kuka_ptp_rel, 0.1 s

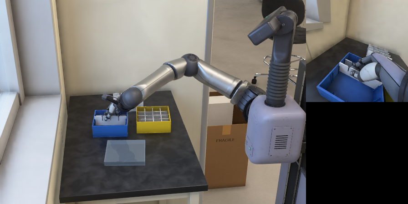R joints 118 34 59 85 -114 -92 152, 626 -229 50, 55 -7 -83, -7 -100 4, 0, tips 13 33 104, 20 43 105, 5 43 104, -8 36 47. Torso joints 618. Base. Camera 559 1257 845, -7 -89 -44, -100 8 0

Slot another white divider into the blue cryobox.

; hold
